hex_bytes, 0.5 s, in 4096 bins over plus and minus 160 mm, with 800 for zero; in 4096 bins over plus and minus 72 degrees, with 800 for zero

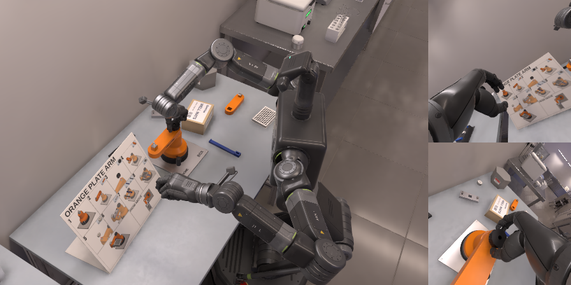R -86 1236 1258, 0 100 0, 38 0 93, 47, tips 15 16 124, 24 77 126, 6 77 126, -10 43 56, -22 42 51. L -70 1052 776, -49 85 21, 78 53 -33, 30, tips 15 -24 124, 24 -69 126, 6 -69 125, -10 -40 66, -22 -40 59. Base. Camera 1423, 5 73 69, 100 -7 0

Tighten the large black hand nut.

7FE8047F87FC8061BD5F780E7C98017F48578007FF84F8018047F28498047E58428058067F7800800800B09800800800800800800800800800800800800800800800800800800
